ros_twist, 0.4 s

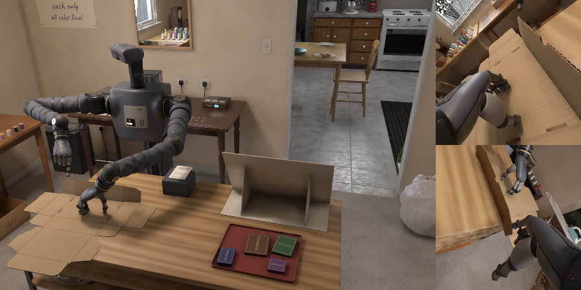R 442 -223 78, 12 -11 -99, 81 59 3, 71, tips 15 -12 123, 15 105 124, 7 43 75, -10 40 67, -21 39 59. L 643 15 17, 0 0 -100, -3 100 0, 63, tips 15 -8 124, 21 -85 125, 4 -85 125, -12 -86 122, -28 -88 109. Base. Camera 1845 807 945, -88 -20 -43, -21 98 -3

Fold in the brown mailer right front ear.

right_twist: {linear: {x: 0.009, y: -0.001, z: -0.065}, angular: {x: 0.00, y: 0.00, z: 0.00}}
right_gripper: {position: 0.071}
right_thumb: {thumb_x: 0.000, thumb_y: 0.000, thumb_z: 0.000}
right_index: {index_x: 0.000, index_y: 0.000, index_z: 0.000}
right_middle: {middle_x: 0.000, middle_y: 0.000, middle_z: 0.000}
right_ring: {ring_x: 0.000, ring_y: 0.000, ring_z: 0.000}
right_little: {little_x: 0.000, little_y: 0.000, little_z: 0.000}
left_twist: {linear: {x: -0.003, y: 0.000, z: -0.051}, angular: {x: 0.00, y: 0.00, z: 0.00}}
left_gripper: {position: 0.062}
left_thumb: {thumb_x: 0.000, thumb_y: 0.000, thumb_z: 0.000}
left_index: {index_x: 0.000, index_y: 0.000, index_z: 0.000}
left_middle: {middle_x: 0.000, middle_y: 0.000, middle_z: 0.000}
left_ring: {ring_x: 0.000, ring_y: 0.000, ring_z: 0.000}
left_little: {little_x: 0.000, little_y: 0.000, little_z: 0.000}
cmd_vel: {linear: {x: 0.000, y: 0.000}, angular: {z: 0.000}}
